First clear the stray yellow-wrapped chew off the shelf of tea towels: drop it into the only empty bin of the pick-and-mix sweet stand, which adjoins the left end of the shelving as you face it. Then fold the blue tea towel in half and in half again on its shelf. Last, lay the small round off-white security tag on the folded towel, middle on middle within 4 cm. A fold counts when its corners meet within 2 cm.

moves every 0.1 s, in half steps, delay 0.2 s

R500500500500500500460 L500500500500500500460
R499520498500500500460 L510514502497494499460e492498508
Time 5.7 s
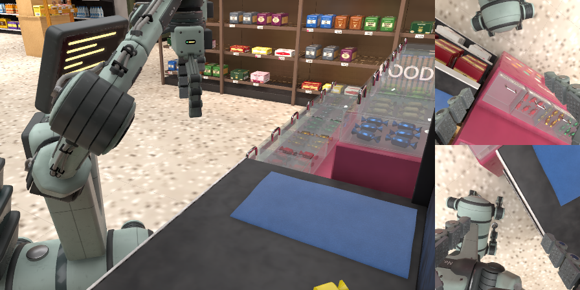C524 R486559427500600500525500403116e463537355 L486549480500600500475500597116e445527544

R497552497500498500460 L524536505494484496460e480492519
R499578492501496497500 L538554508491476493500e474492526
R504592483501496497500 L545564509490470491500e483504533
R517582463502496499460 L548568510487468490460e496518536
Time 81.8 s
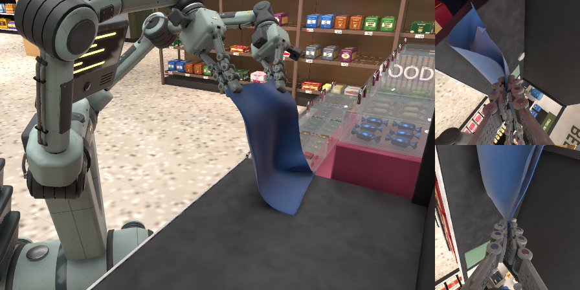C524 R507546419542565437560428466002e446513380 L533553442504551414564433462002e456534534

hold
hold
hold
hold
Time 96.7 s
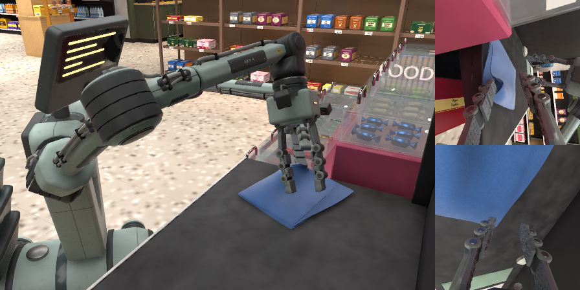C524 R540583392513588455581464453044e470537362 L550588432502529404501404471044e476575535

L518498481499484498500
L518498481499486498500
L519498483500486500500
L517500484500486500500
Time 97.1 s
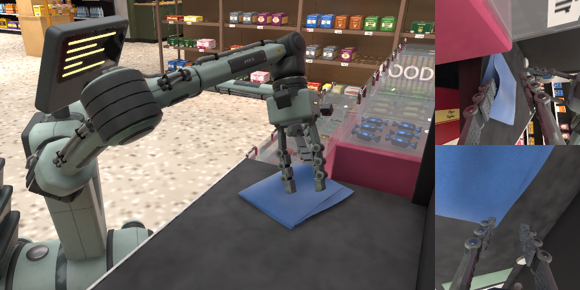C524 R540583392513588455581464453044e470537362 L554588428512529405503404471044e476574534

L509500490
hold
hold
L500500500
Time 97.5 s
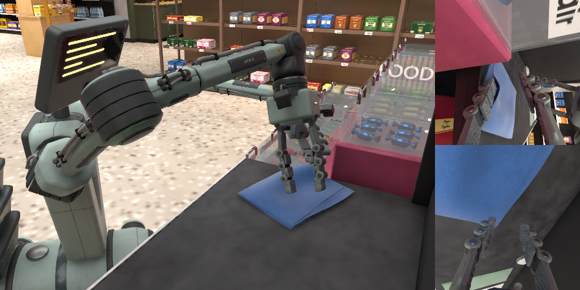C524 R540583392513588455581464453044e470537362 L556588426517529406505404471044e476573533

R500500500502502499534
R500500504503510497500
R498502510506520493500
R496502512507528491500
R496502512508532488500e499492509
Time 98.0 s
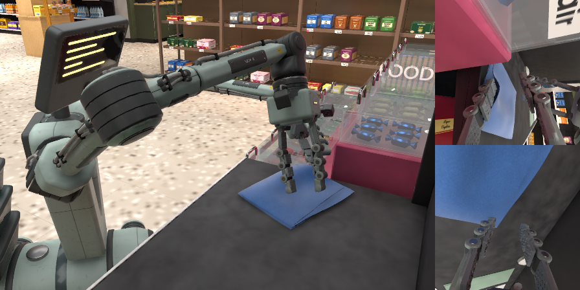C524 R540583393512589455578463449044e470537362 L556588426517529406505404471044e476573533

R497502514508534488500
R495502515508534488500
R495504513508532488500
R496504512510532487500
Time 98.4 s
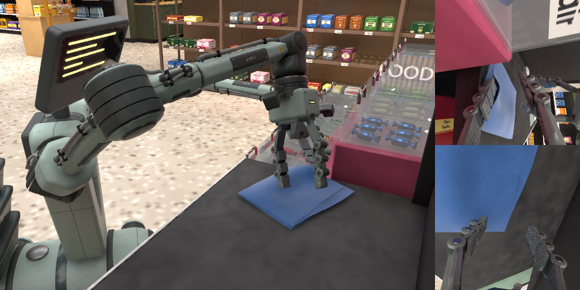C524 R539584396509590458559461429078e471536364 L556588426517529406505404471044e476573533

R497502514510532487500
R497502514508532488500
R495502515508532488500e498492505
R495504515511532489500e495492504
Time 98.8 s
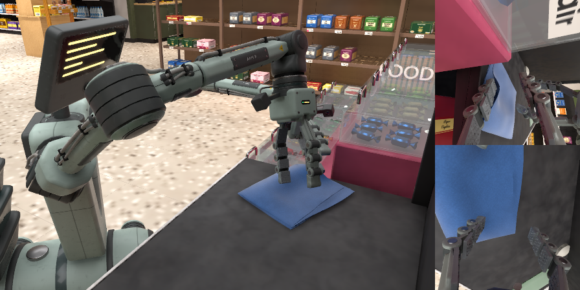C524 R538584399508592462532462413078e471536364 L556588426517529406505404471044e476573533

R497502514510534487500e498496501
R497504514508534488500e505508496
R497504514508532488500e508514492
R496504512509532490500e504510494
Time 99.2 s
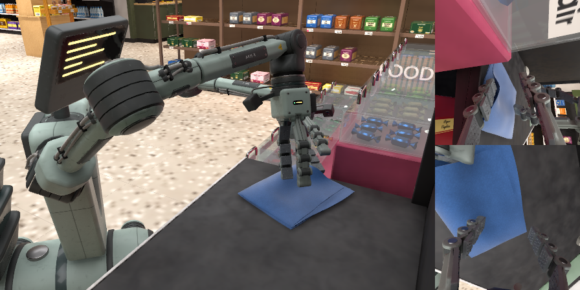C524 R537585402508594466509466407078e471536365 L556588426517529406505404471044e476573533

R496502512509532490500
R497502514510532487500
R497502514510532487500
R495502515508532488500
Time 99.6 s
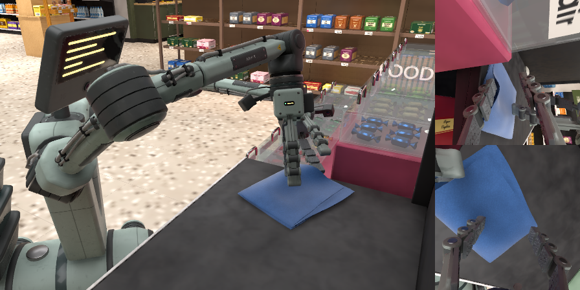C524 R537586405508595470483472406078e471537364 L556588426517529406505404471044e476573533

R495502515508534488500
R497502514508534488500
R497502514510532487500e502512490
R497502514510532487500
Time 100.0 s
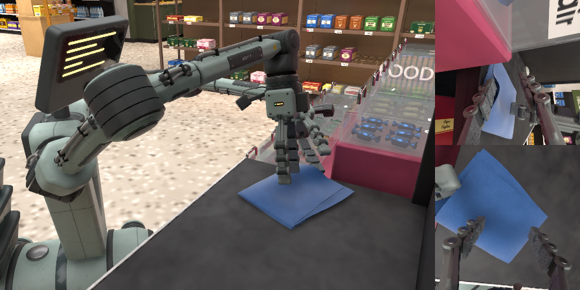C524 R536586409511596474453482413078e470536363 L556588426517529406505404471044e476573533

R496504512509532490500
R497504514509532490500
R497504514508532488500
R496506512508528488500
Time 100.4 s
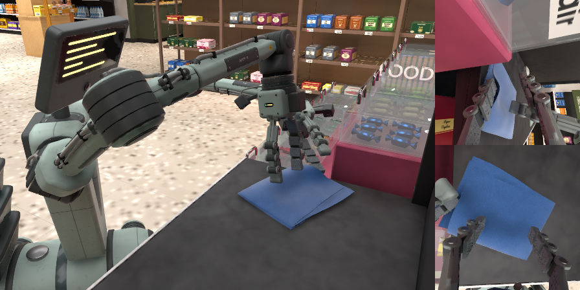C524 R535587412513597478432493427078e470538362 L556588426517529406505404471044e476573533

R497522514506518493500
R497540514503510497500e517524493
R499540509e518528490
R499528503e508516492
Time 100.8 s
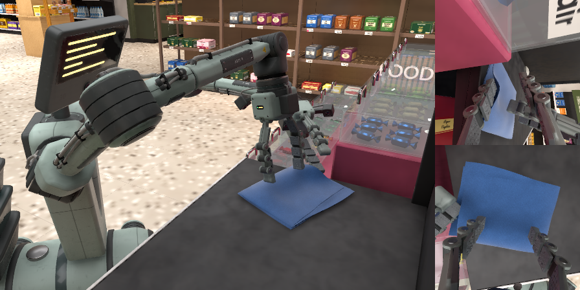C524 R534592415516597479422500438078e472540361 L556588426517529406505404471044e476573533

R498514501
hold
hold
R503512501
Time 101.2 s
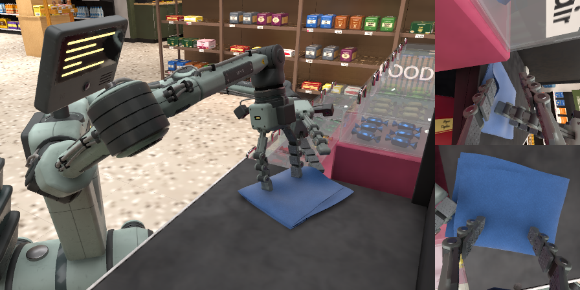C524 R534594415516596479421499438078e473541361 L556588426517529406504404471044e476573533

L501500497
L495502487
L490504476
L497504473501496502500
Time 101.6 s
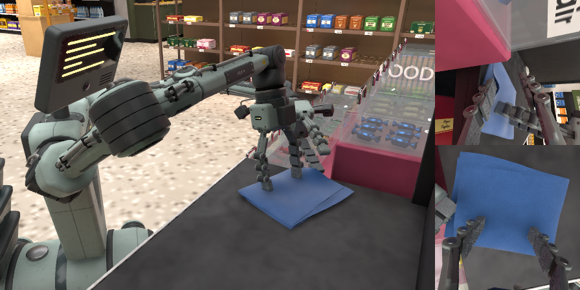C524 R534594415516596479421499438078e473541361 L556588426517529406505404471044e476573533

L506502478500490500500
L510500483500488500500
L513500484500488500500
L512500482500488500500
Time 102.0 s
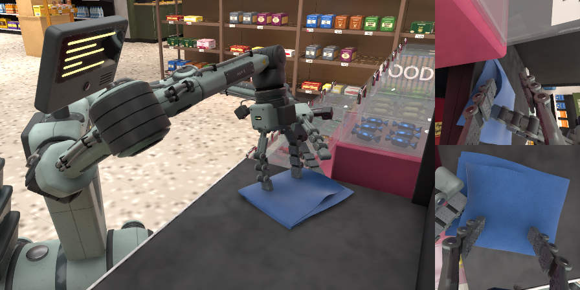C524 R534594415515596479421499438078e473541361 L555588420522529407506404471044e476571531

L513500484500488500500
L514500486500488500500
L512500486500490500500
L505502491500494500500
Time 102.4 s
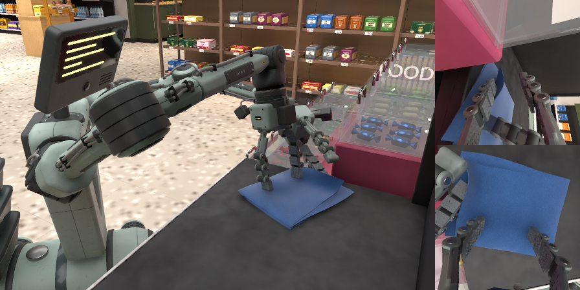C524 R534594415515596479421499438078e473541361 L558588417531529409509404472044e476569529

L503502497
hold
hold
hold
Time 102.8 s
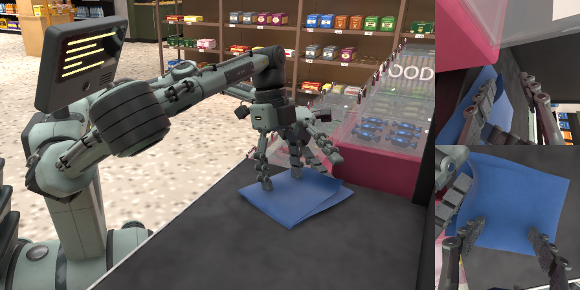C524 R534594415515596479421499438078e473541361 L559588416533529410509404472044e476568528

hold
L502502499
hold
L504504498
hold
L502502499
hold
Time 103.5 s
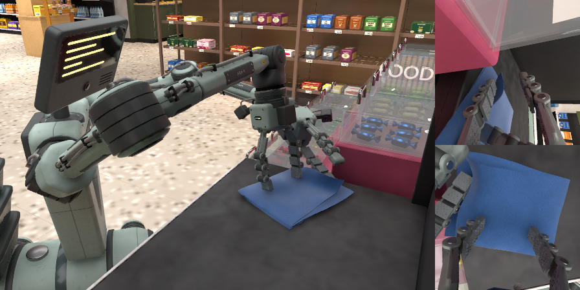C524 R534594415515596479421499438078e473541361 L559588415533529410509404472044e476568528

L501500513
L499498535
L499496555498496501500
L496496562498494501500
R498510505502496499500 L491498571500488500500
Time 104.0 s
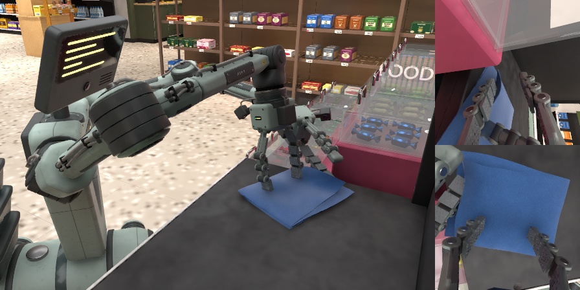C524 R534594415515596479421499438078e473541361 L558587420534529410510404473044e475568534

R489508515502490499500 L489498583500478500500
R481506523504486498500 L484498587500472500500
R480506524504484498500 L480502582500472500500
R481508523502482499500 L480508565498472501500
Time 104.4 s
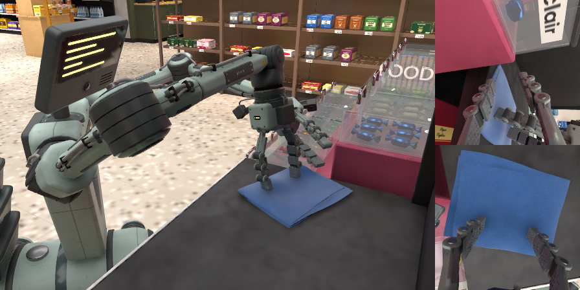C524 R532594417516597480424499435078e473541361 L556587437545528415513404475044e466560550

R480506524502482499500 L481514547498472501500
R480506524502484499500 L480518530500474500500
R479506522500484500500 L480522524500474500500
R480506524500482500500 L481522521500476500500e480454483
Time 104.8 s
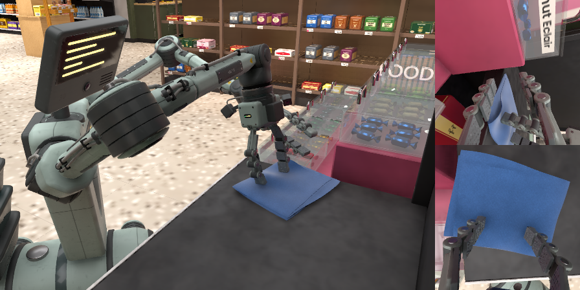C524 R528594422519597482433500426077e472541360 L551588450563526427517404480044e457549556

R480506524502482499500 L484518518500478500500e484464483
R481504523503484501500 L489512511500486500500e490476487
R481504521501484502500 L495506504500494500500e496488491
R485506517500488500500 Le498494496
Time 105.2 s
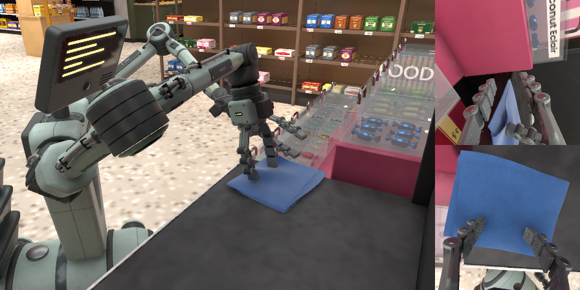C524 R523594427522596485443500418077e472541361 L547592455575525438520403484044e454541553

hold
R499506503503498501500
hold
hold
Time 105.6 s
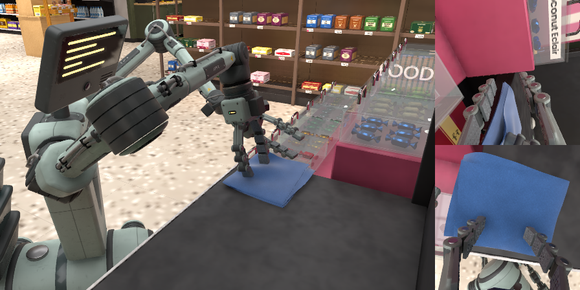C524 R521594430523596486448500414077e472540361 L547593455575525440520403484044e453540553

hold
hold
L500500500
hold
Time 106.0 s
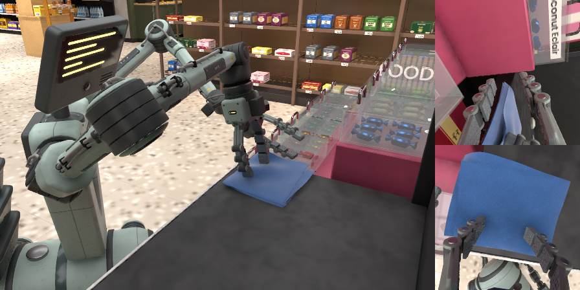C524 R521594430522597487449500414077e472540361 L547593455575525439520403484044e453540553

hold
L472508512498496496500
L443514524494494492500
R498504501 L427518528491494489500
L428520524491492489500
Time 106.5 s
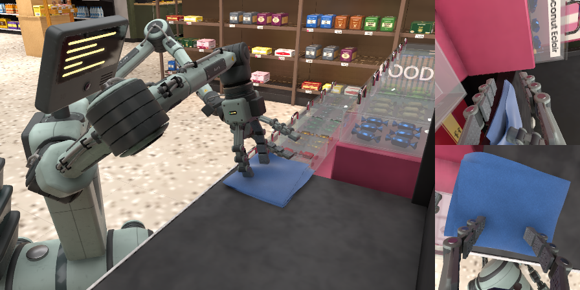C524 R521594430522597487449500414077e472541361 L540594458578522441517402486044e451541557

L435516501494494492500
L448510479496498495500
L459506465
L470506465500500500500e514486466
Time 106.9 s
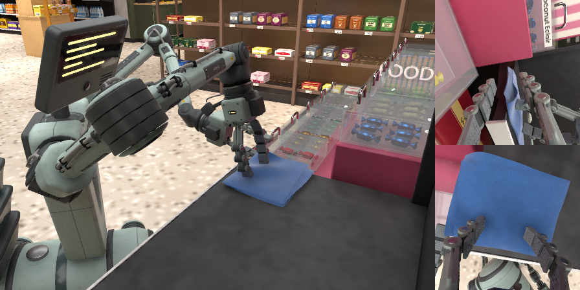C524 R521594430522597487449500414077e472541361 L526597458581514443511401492044e451545562

L484502476
hold
hold
hold
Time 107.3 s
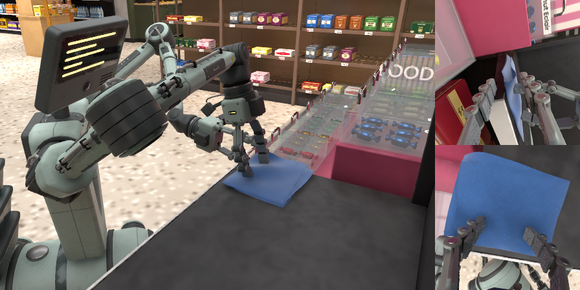C524 R521594430522597487449500414077e472541361 L522598453581514443511401492044e453543557

L500502500500500500469
L502502499
L505502496
L507502495
